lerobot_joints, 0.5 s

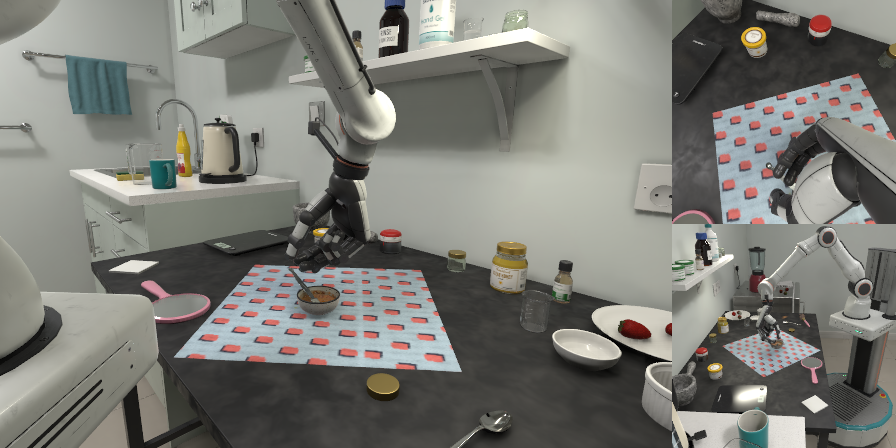R joints 35 34 101 12 55 -19, 546 -193 92, -24 67 -70, 64 -44 -63, 15, tips 22 50 173, 33 86 176, 9 86 175, -14 57 91, -30 56 82. Torso joints 521. Camera -159 -312 320, 97 6 -22, 6 -100 0
{"j1.pos": 35.5, "j2.pos": 34.4, "j3.pos": 101.2, "j4.pos": 12.0, "j5.pos": 55.3, "j6.pos": -18.9, "grip.pos": 11, "thumb_x.pos": 22.3, "thumb_y.pos": 50.5, "thumb_z.pos": 173.0, "index_x.pos": 32.6, "index_y.pos": 86.3, "index_z.pos": 175.9, "middle_x.pos": 8.7, "middle_y.pos": 86.5, "middle_z.pos": 175.4, "ring_x.pos": -14.1, "ring_y.pos": 57.3, "ring_z.pos": 91.4, "little_x.pos": -30.4, "little_y.pos": 55.9, "little_z.pos": 82.1, "t1.pos": 521.3}

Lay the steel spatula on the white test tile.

{"j1.pos": 35.3, "j2.pos": 34.1, "j3.pos": 101.5, "j4.pos": 11.9, "j5.pos": 54.9, "j6.pos": -18.6, "grip.pos": 23, "thumb_x.pos": 21.0, "thumb_y.pos": 39.3, "thumb_z.pos": 176.3, "index_x.pos": 33.2, "index_y.pos": 92.9, "index_z.pos": 178.2, "middle_x.pos": 8.7, "middle_y.pos": 93.1, "middle_z.pos": 177.8, "ring_x.pos": -14.1, "ring_y.pos": 57.1, "ring_z.pos": 93.7, "little_x.pos": -30.0, "little_y.pos": 55.6, "little_z.pos": 84.5, "t1.pos": 521.3}
